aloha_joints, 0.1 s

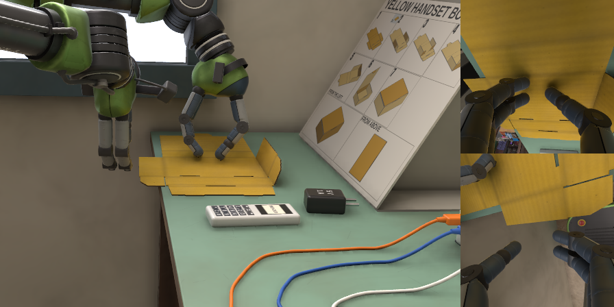R joints -44 -16 93 70 -34 99, 293 121 35, 9 46 -89, -16 -87 -46, 40, tips 0 -29 146, 12 28 146, -12 28 146. L joints 6 -8 93 29 -58 156, 431 178 21, -15 -26 -95, 96 -25 -8, 19, tips 0 19 146, 12 -18 147, -12 -17 147. Torso joints 743. Base. Camera 281 -893 293, 16 95 -25, 99 -16 4
[0.103, -0.146, 1.623, 0.507, -1.006, 2.726, 0.15, 0.000, 0.019, 0.146, 0.012, -0.018, 0.147, -0.012, -0.017, 0.147, -0.774, -0.282, 1.621, 1.217, -0.602, 1.727, 0.32, 0.000, -0.029, 0.146, 0.012, 0.028, 0.146, -0.012, 0.028, 0.146, 0.743, 0.000, 0.000, 0.000]

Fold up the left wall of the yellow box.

[0.105, -0.144, 1.591, 0.525, -0.987, 2.700, 0.15, 0.000, 0.022, 0.147, 0.012, -0.011, 0.147, -0.012, -0.017, 0.147, -0.773, -0.283, 1.617, 1.233, -0.601, 1.711, 0.32, 0.000, -0.029, 0.146, 0.012, 0.028, 0.147, -0.012, 0.028, 0.147, 0.742, 0.000, 0.000, 0.000]
